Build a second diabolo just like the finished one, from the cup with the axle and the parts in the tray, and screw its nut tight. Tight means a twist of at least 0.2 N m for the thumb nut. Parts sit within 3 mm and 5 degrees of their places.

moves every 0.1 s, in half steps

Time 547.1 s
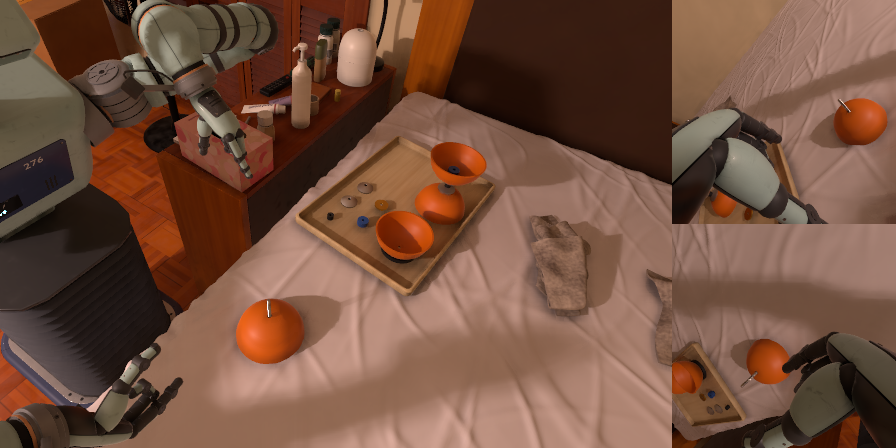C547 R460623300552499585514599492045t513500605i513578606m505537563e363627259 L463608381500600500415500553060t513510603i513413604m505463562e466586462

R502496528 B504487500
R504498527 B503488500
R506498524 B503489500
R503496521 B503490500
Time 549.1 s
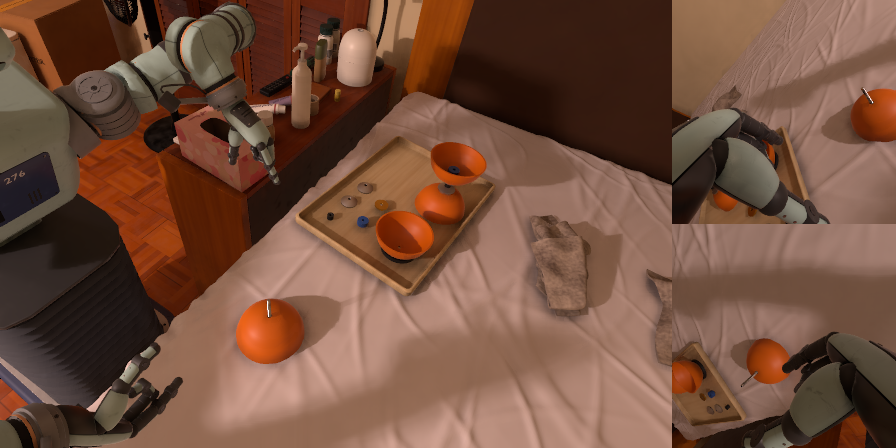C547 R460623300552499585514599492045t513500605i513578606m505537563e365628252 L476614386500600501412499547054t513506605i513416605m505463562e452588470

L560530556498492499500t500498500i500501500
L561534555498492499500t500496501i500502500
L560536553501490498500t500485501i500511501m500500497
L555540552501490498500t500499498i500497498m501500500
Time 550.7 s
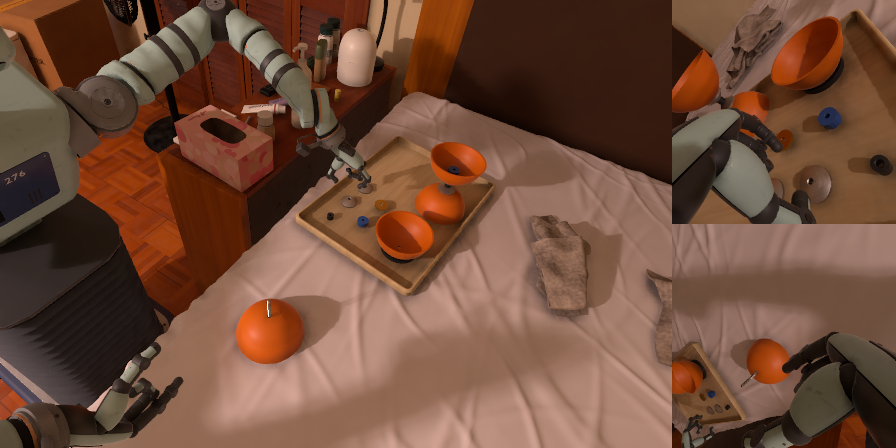C547 R460623300552500585514599492045t513500605i513578606m505537563e365628252 L521658428499600500402499522028t513488594i513432596m505463561e444588477

L514530512501496498500t500497498i500502498
L506514505t500491496i501508496m500500499
Lt500502499i500499498m500500501
Lt500505499i500495498
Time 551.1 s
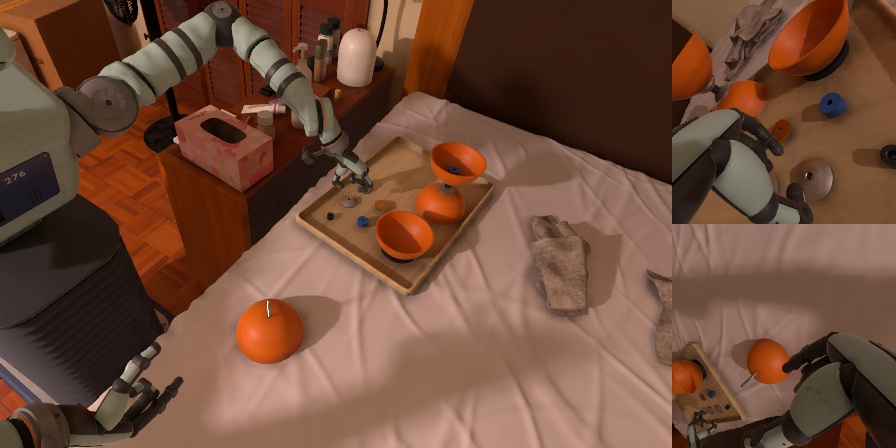C547 R460623300552500585514599492045t513500605i513578606m505537563e365628252 L523663429500600501402499520020t513483591i513438593m505463561e446591476

hold
hold
hold
L496494499
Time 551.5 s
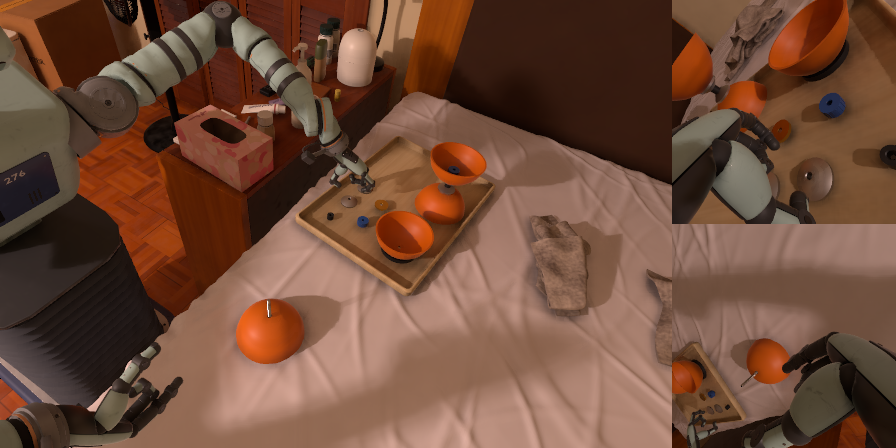C547 R460623300552500585514599492045t513500605i513578606m505537563e365628252 L523663429500600501402500520031t513490591i513431591m505463562e446591476

hold
L496494499
hold
hold
L500500500
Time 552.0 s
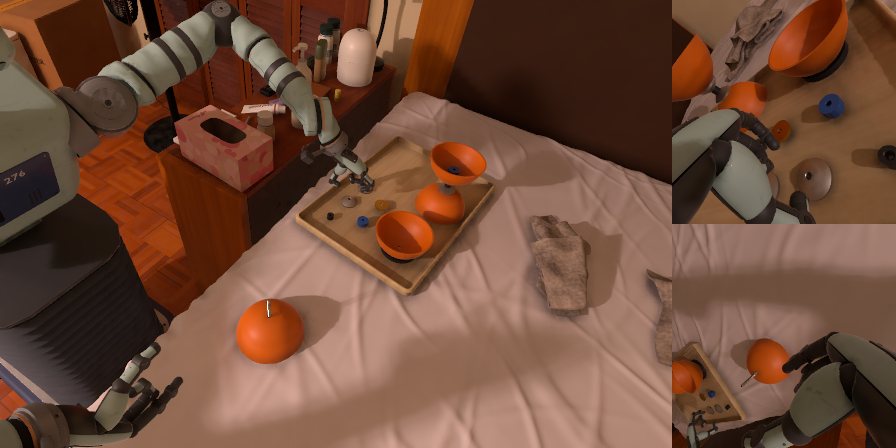C547 R460623300552499585514599492045t513500605i513578606m505537563e365628252 L523662429500600501402500520031t513490591i513430591m505463562e446590477

L500504500
L497508500
L497510500
L500514500
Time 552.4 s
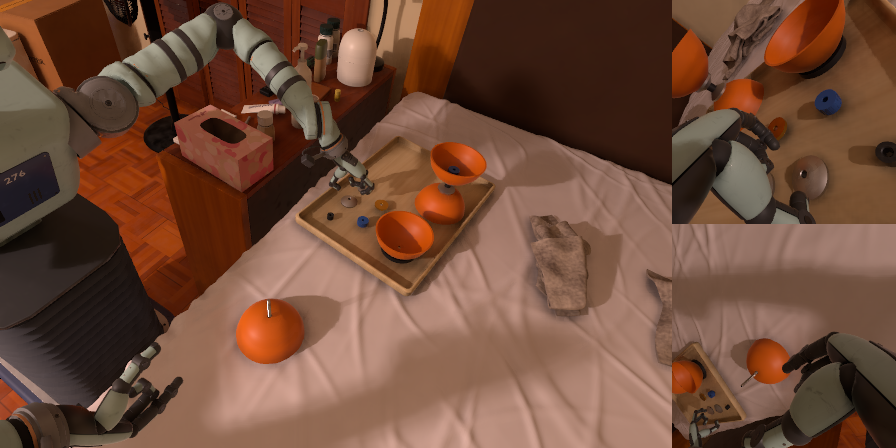C547 R460622300552499585514599492045t513500605i513578606m505537563e365628252 L523665429500600501402500520031t513490591i513430591m505463562e447591476

L500516500
L498518499
L497516500
L497514500
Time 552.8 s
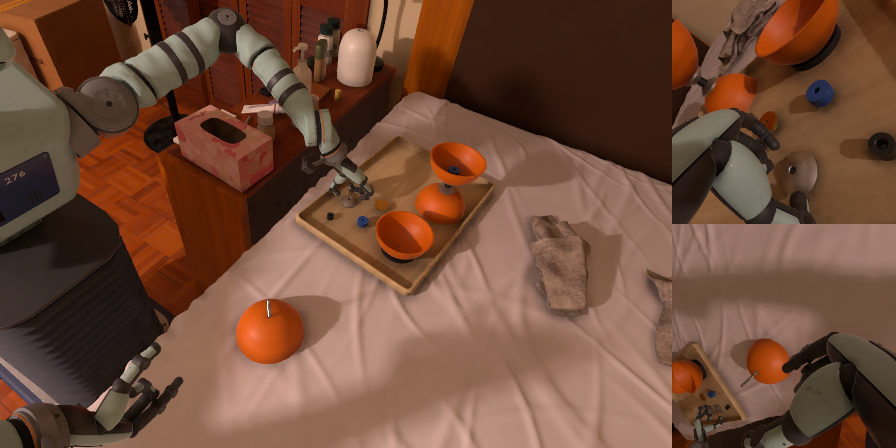C547 R460623300552500585514599492045t513500605i513578606m505537563e365628252 L523669429500600501402500520031t513490591i513430591m505463562e448593476

L498512499
L498510499
L497506500
hold
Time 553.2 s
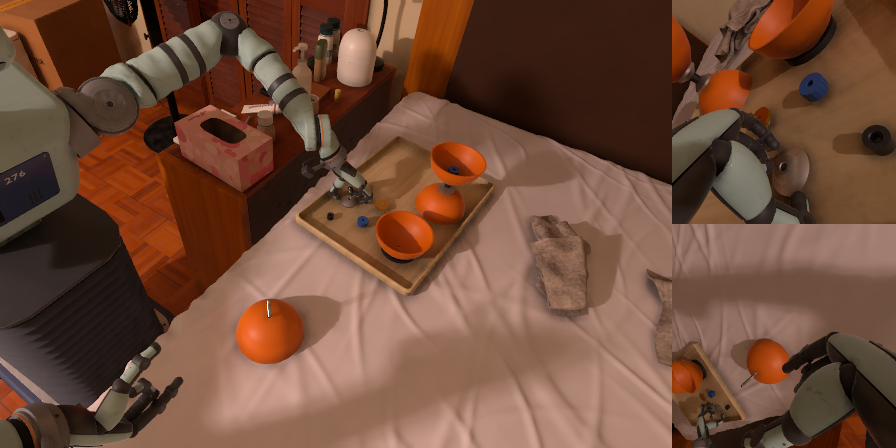C547 R460623300552500585514599492045t513500605i513578606m505537563e365628252 L523672429500600501402500520031t513490591i513430591m505463562e449595475

hold
L498496499
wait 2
L497498500
hold
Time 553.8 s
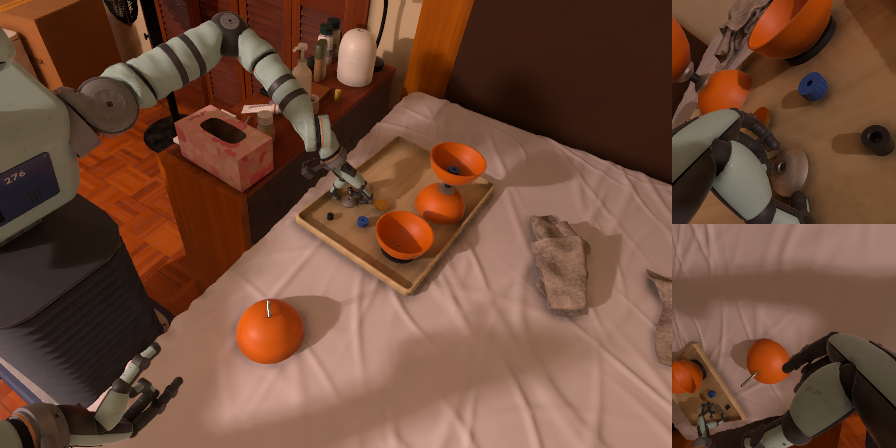C547 R460623300552499585514599492045t513500605i513578606m505537563e365628252 L523673429500600501402500520031t513490591i513430591m505463562e449595475

L497498500
Lt500498500i500503500
Lt500495500i500505501
hold
Lt501495500i501505500
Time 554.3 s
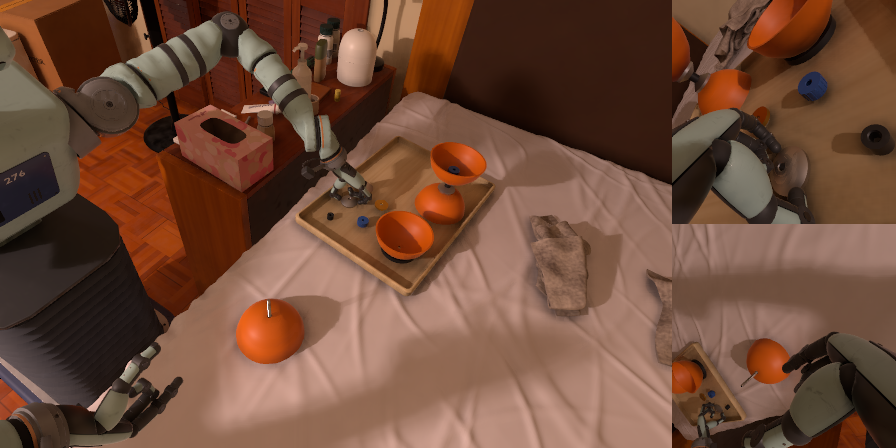C547 R460622300552499585514599492045t513500605i513578606m505537563e365628252 L523673429500600501402500520025t513487591i513434592m505463562e449595475

Li501505500
Lt500501500i500501500
Lt500500499i500502499m500500499
Lt500498499i500503499m500500497
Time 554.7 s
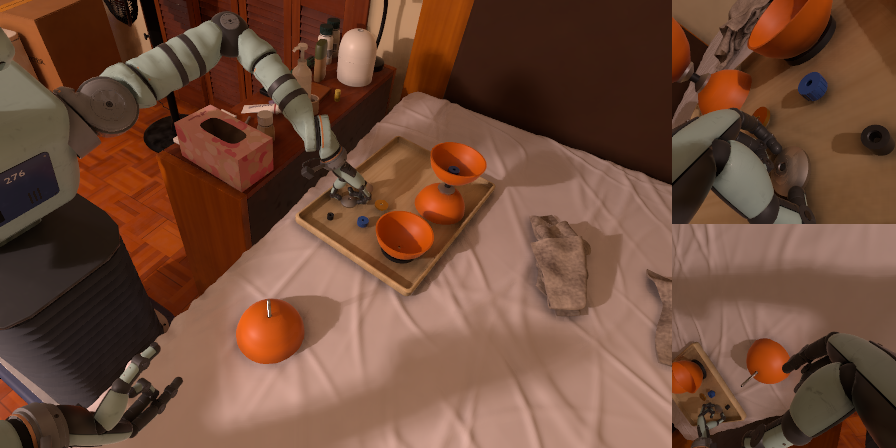C547 R460623300552499585514599492045t513500605i513578606m505537563e365628252 L523673429500600501402500520024t513486590i513437591m505463562e449595475

hold
Lt500496499i500504499m500500497
Lm500500497
hold
Lt500497500m500500497
hold
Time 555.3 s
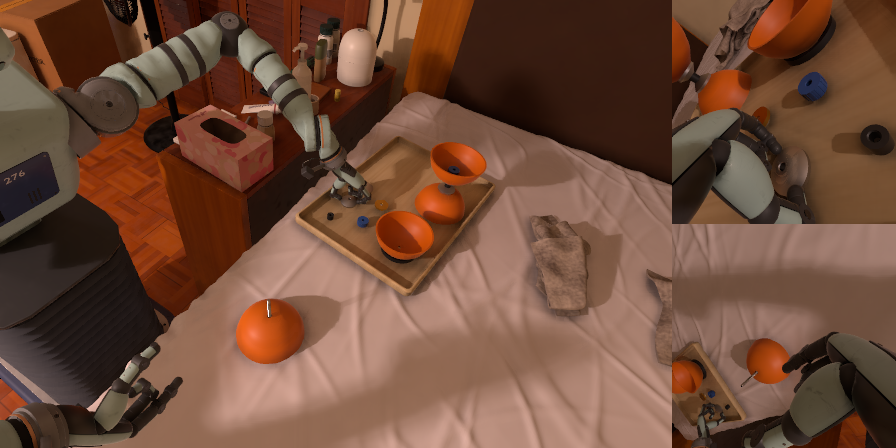C547 R459622300552499585514599492045t513500605i513578606m505537563e365628252 L523673429500600501402500520023t513485590i513437591m505463557e449595475

L497494500
L497488500m500499498
L497482500
L497480500
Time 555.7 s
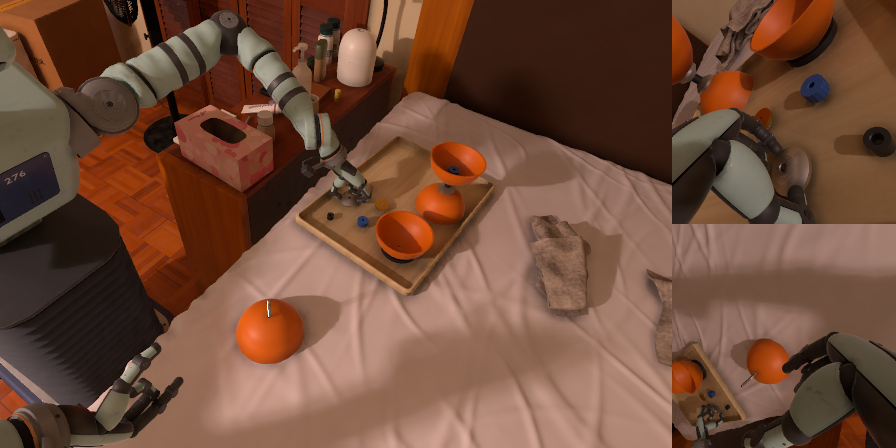C547 R460623300552500585514599492045t513500605i513578606m505537562e365628252 L523671429500600501402500520023t513485591i514437591m505462555e449594476

L498478499t500498499i500502500m500500501
L498478499m500501502
L497478500
L497480500i500503499
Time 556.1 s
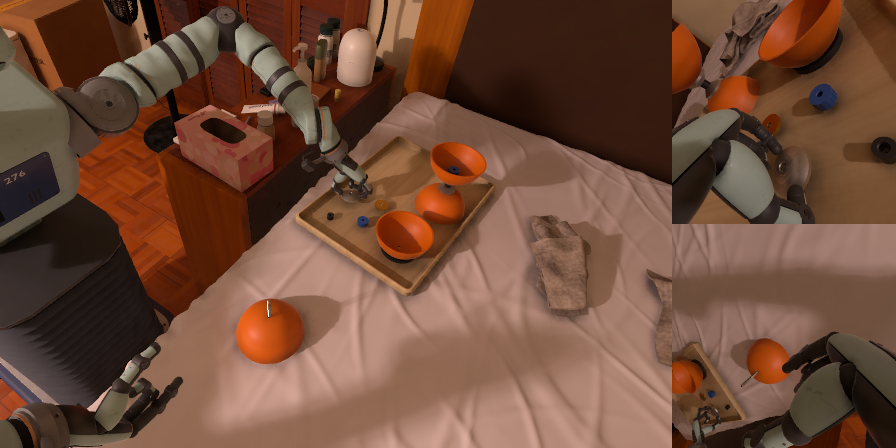C547 R460623300552499585514599492045t513500605i513578606m505537563e365628252 L523667429500600501402500520023t513485591i513437592m505463556e448593476

L498486499
hold
hold
hold
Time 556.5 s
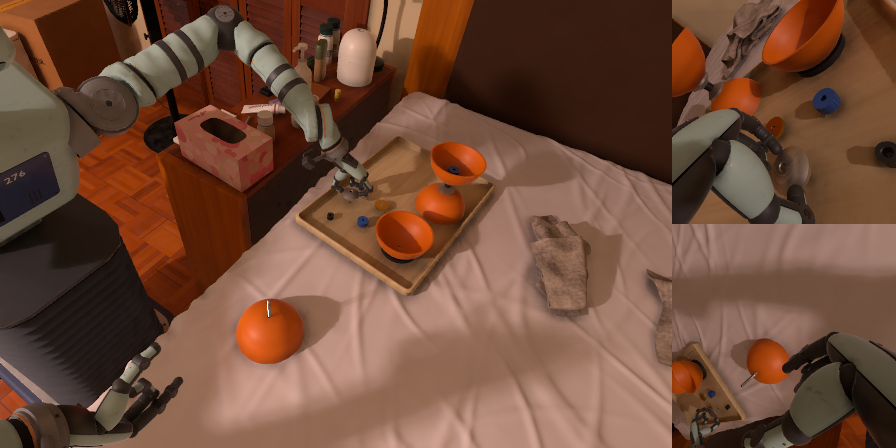C547 R460623300552500585514599492045t513500605i513578606m505537563e365628252 L524666429500600501402500520022t513485591i513437592m505463556e447592476

L493482496
L491466492500502500500
L489452482
L487440476500504500500
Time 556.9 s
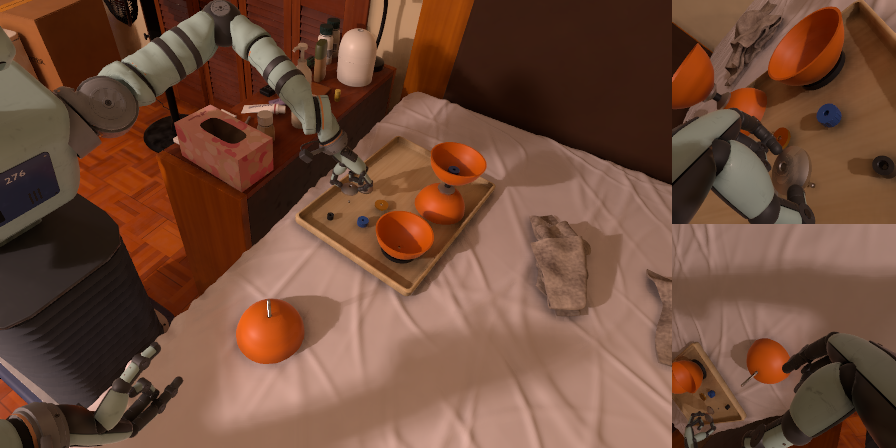C547 R460622300552499585514599492045t513500605i513578606m505537563e365628252 L522658426500600501402500521022t513485591i513437591m505463556e446590476

L483442467500504500500
L481450460500504500500
L476460454500506500500
L472466450500508500500
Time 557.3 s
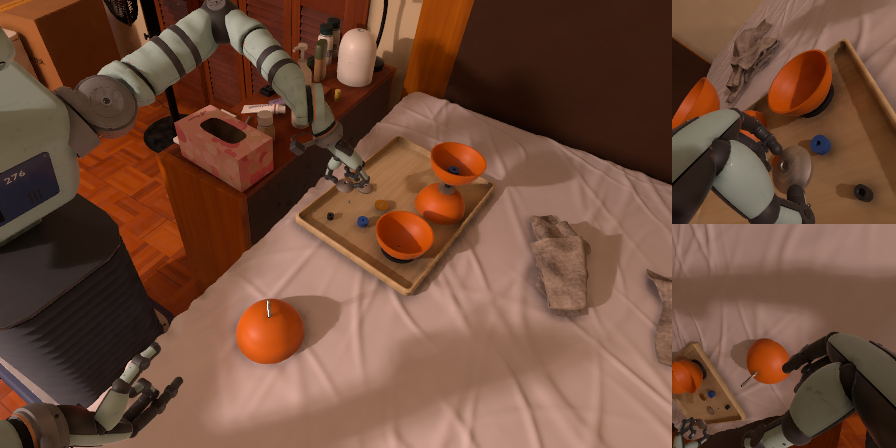C547 R460623300552499585514599492045t513500605i513578606m505537563e365628252 L518649417500600501403500526022t513485590i514437591m505463556e445588476

L468468442499508502500
L466470435499508502500
L467472430498508499500
L469474429498508499500e535520474
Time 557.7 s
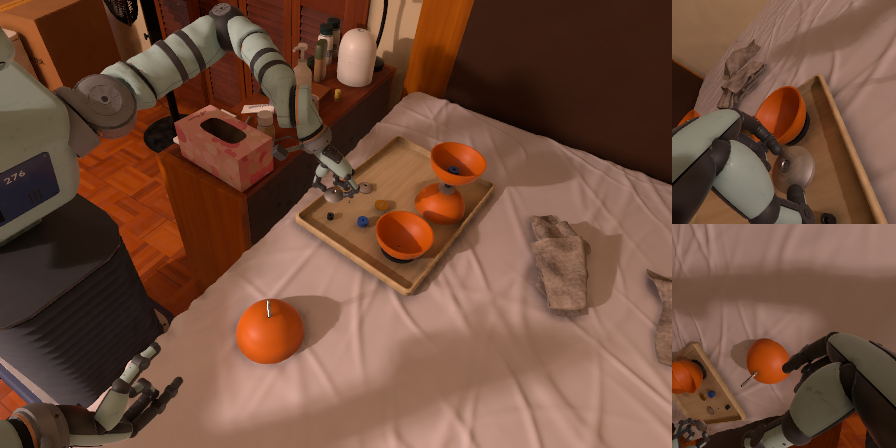C547 R460623300552500585514599492045t513500605i513578606m505537563e365628252 L511643402500600500405500531021t513484590i514438591m505463556e449591474

L467476427500508500500t500497500i500503500m500500501
L464478425500510500500i500503500
L461484425500508500500i500501501m500500506
L460486424500508500500t501496500i500504500
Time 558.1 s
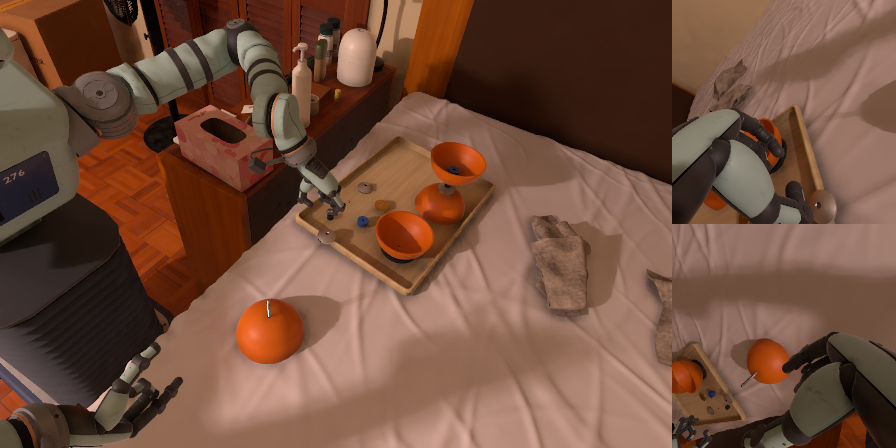C547 R460623300552499585514599492045t513500605i513578606m505537563e365627252 L503639385500600501407500537017t513482590i514441591m505464559e457596467

L463486424500508500500t501496500i500504500
L466488426499508502500t501496500i501505500
L467494427499508502500t501497500i501505500e536514442
L467498427500508500500t501497500i501505500
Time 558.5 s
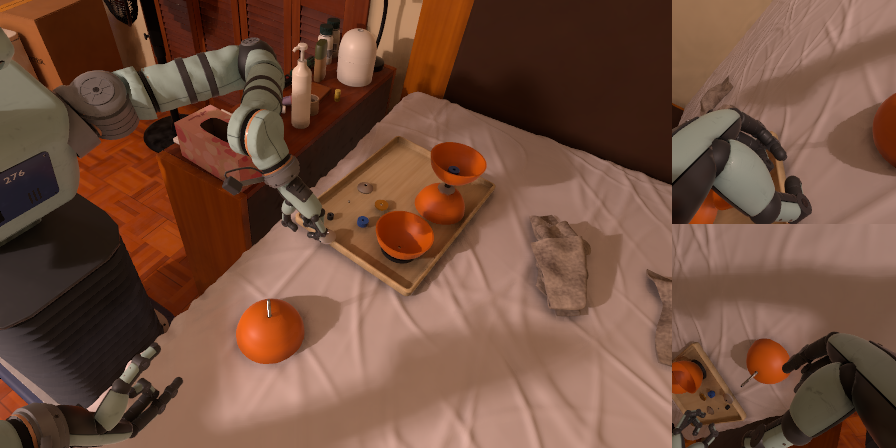C547 R460623300552500585514599492045t513500605i513578606m505537563e365627252 L497638371500600500409499542011t514478590i515446591m505463562e466599455

L467500427500508500500i500505500
L466504429498508499500t500497500i500505500
L467506430498508499500t500497500i500505500
L469510434500508500500t500497500i501505500
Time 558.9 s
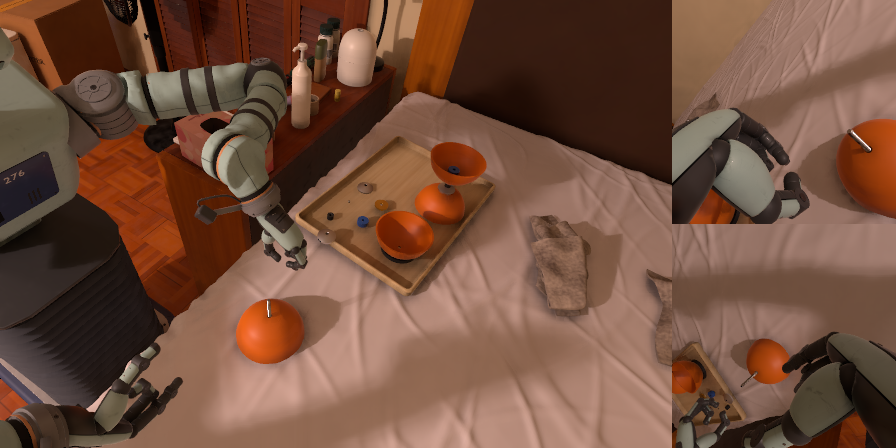C547 R460623300552499585514599492045t513500605i513578606m505537563e365627252 L489640353500600501412500548004t515474591i515452592m505463562e472603440

L470510440500508500500t500497500i501505500
L473510448498506499500t500497500i501505500
L478508461497504500500t500496500
L484506473499504502500t500496500
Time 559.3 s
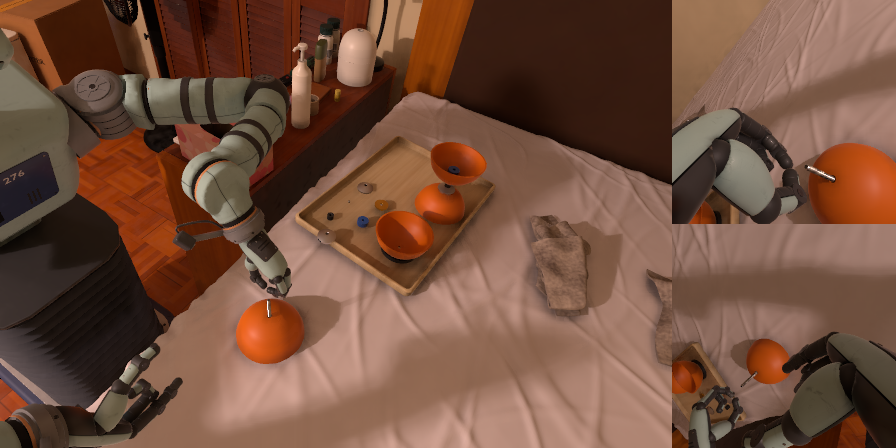C547 R459623300552499585514599492045t513500605i513578606m505537563e365627252 L484642342500600501415499552000t515471591i516457592m505463562e474605429

L492502485t500495500
Lt500495500
Lt500495500
Lt500497499
Lt500498498i500504498m500500499
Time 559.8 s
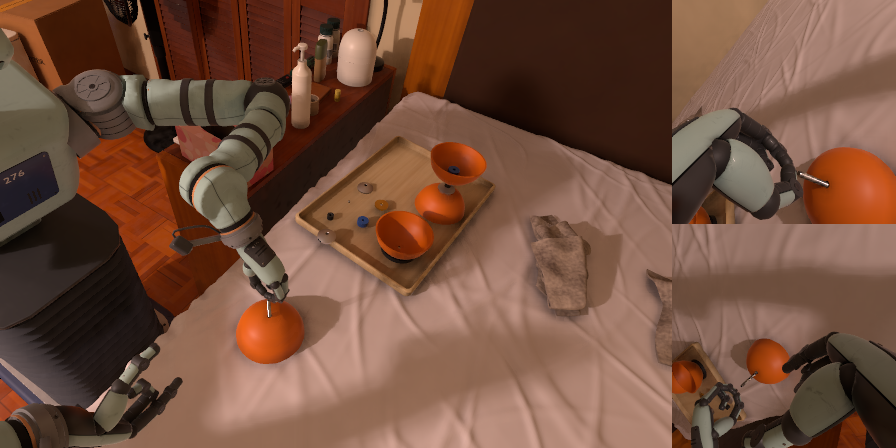C547 R459623300552499585514599492045t513500605i513578606m505537563e365627252 L484643341499600500415499553000t515466591i516457592m505463562e475606427

Lt501497497i501505497m500500497
L497498503i501505497
L499498504m500500497
Lt500496498m500500497
hold
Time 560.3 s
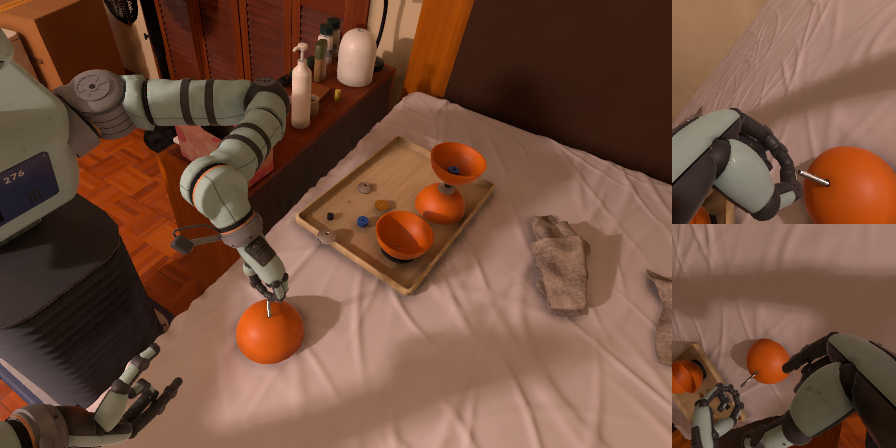C547 R459623300552499585514599492045t513500605i513578606m505537563e365627252 L484643341500600500415499553000t515467590i517458591m505463558e475606427

Lm500500497
hold
L499492507500498500500t500497499i500503498
L504486520500494500500t500499499i500499499m500500502
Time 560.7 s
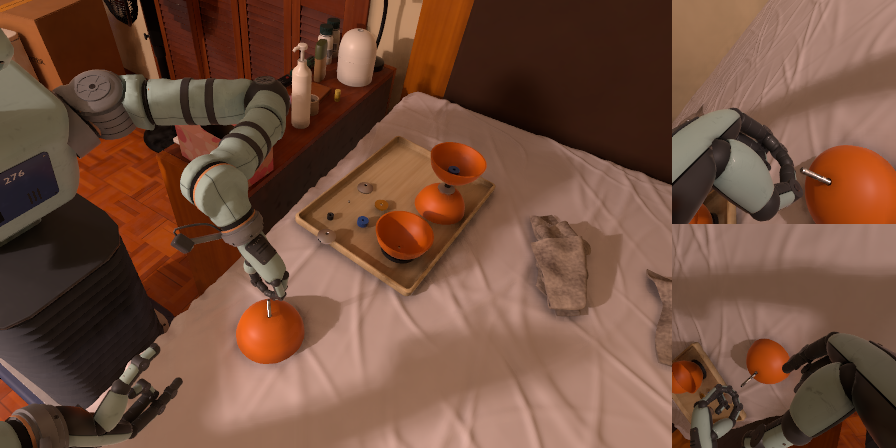C547 R459623299552499585514599492045t513500605i513578606m505537563e365627252 L484642342499600500414499551000t514466590i517458591m505463556e475606428

L511480533498488499500t500503500i499494500m500500505
L518476547501484498500t500508500i498490500m500500505
L523478556500480500500t500504501i499494501m500500505
L528488566500476500500t500508500i499492500m500500502
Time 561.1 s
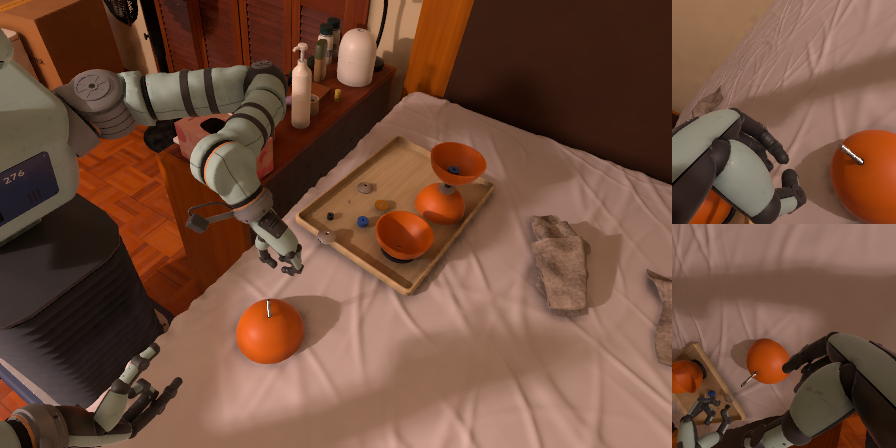C547 R459622300552499585514599492045t513500605i513578606m505537563e365627252 L489638353500600500408500539002t514472590i515450592m505463561e473602436

L530496570501474498500t500504500i499496500m500500502
L530500570500472500500t500508501i499492500
L528502569502470501500t500504500i499497500
L530504567502472501500t499508501i499492500
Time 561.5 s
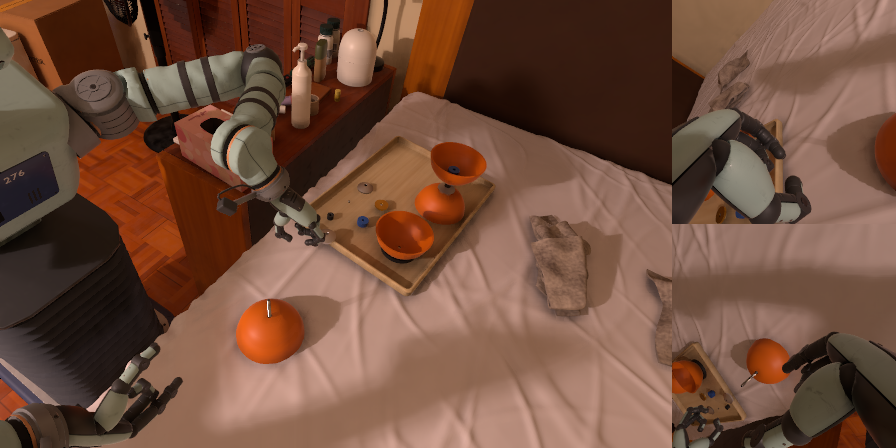C547 R459622300552499585514599492045t513500605i513578606m505537563e365627252 L496639368500600500402500518012t514478591i514443592m505463563e470599447

L531508566501472498500t499504500i499496500
L531514566501472498500t499508500i499491500
L529518564500472500500t500503500i500497500
L528524566500472500500t499507500i499493500
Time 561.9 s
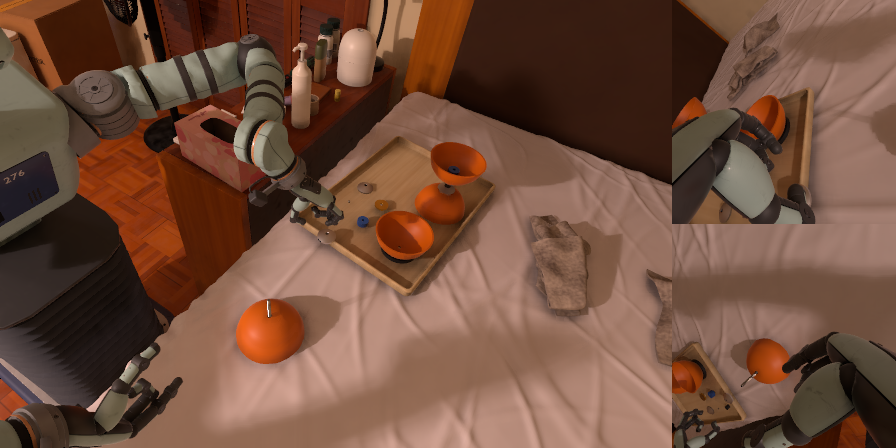C547 R460623300552499585514599492045t513500605i513578606m505537563e365627252 L503643383500600500400500497023t513485591i513436592m505463563e465598455

L526528562501472498500t500503500i500497500
L524530555503476500500t499508502i499492503
L519530545502480501500t500504500i500497500
L516524534500484500500t500508506i500492506
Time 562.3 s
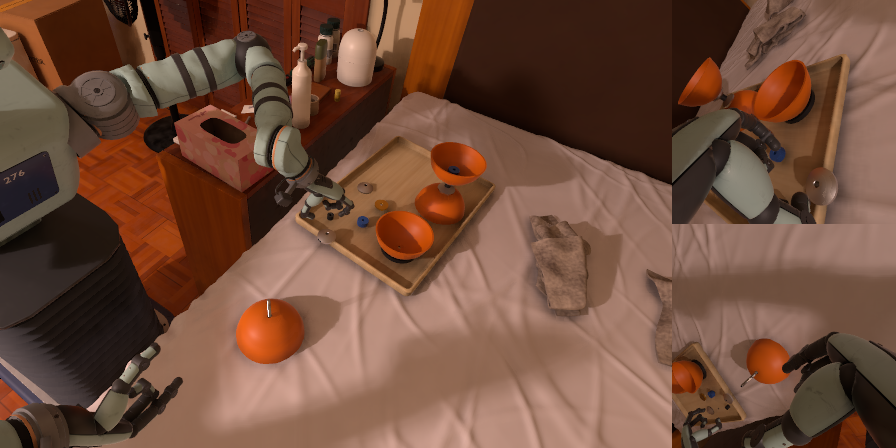C547 R460623300552499585514599492045t513500605i513578606m505537563e365627252 L508651394499600500402499480032t513491592i513430593m505463563e463599460

L509514521t500509510i500490511
L501504508501496498500t500513512i500485511
L497498503t499514507i500487505
Lt502511502
